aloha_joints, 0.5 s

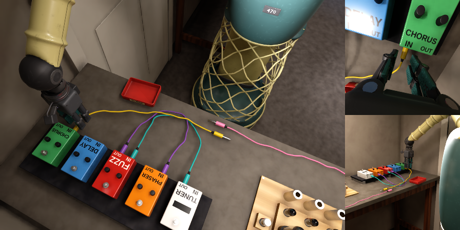R joints 134 28 5 84 -29 -50 4, 831 -468 938, 3 0 -100, -4 -100 0, 33. Torso joints 605. Camera 1002 -72 1575, -42 -17 -89, -39 92 1
[2.334, 0.487, 0.084, 1.464, -0.509, -0.868, 0.072, 0.30, 0.605]

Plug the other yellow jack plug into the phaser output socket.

[2.357, 0.488, 0.078, 1.477, -0.508, -0.877, 0.072, 0.27, 0.605]
